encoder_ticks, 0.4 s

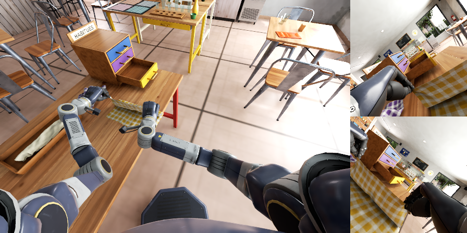R joints -13 31 -54 76 -45 -71 79, 554 85 109, 58 -3 -81, 81 -5 58, 0, tips 15 48 124, 22 53 127, 4 52 127, -12 47 122, -27 49 109. L joints 21 36 12 58 58 -54 -72, 682 337 107, 54 -19 -82, -78 27 -57, 0, tips 12 -49 123, 22 -48 125, 8 -55 129, -13 -47 122, -28 -49 109. Torso joints 592. Base. Head -6 54. Camera 106 -6 663, 58 -6 -81, -10 -100 0
1897,2398,1431,2916,1533,1236,2942,0,15,48,124,22,53,127,4,52,127,-12,47,122,-27,49,109,2288,2455,2181,2708,2709,1438,1231,0,12,-49,123,22,-48,125,8,-55,129,-13,-47,122,-28,-49,109,592,0,0,2048,1984,2667

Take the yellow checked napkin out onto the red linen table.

1874,2359,1410,2895,1479,1223,3005,0,19,75,109,19,32,117,5,40,120,-12,47,122,-27,49,109,2309,2408,2199,2715,2760,1422,1157,0,19,-76,109,19,-32,117,5,-40,121,-13,-47,122,-28,-50,109,592,0,0,2048,1985,2667
